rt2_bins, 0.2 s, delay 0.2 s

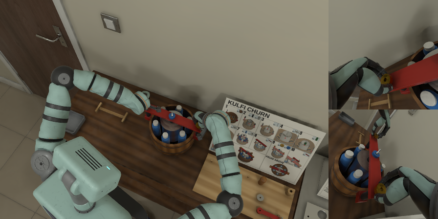R 591 -88 208, 0 -1 -100, 42 91 -1, 22, tips 12 22 104, 18 57 105, 3 57 105. L 536 162 208, 0 1 -100, -81 -59 0, 22, tips 13 -22 104, 18 -57 105, 3 -56 105. Base. Camera 64 -360 1352, 38 33 -86, 61 -79 -4

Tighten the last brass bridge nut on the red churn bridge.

0 128 128 127 127 129 45 230 128 124 130 128 131 130 128 130 129 128 128 128 128 130 45 231 128 132 130 128 126 129 128 126 129 128 128 128
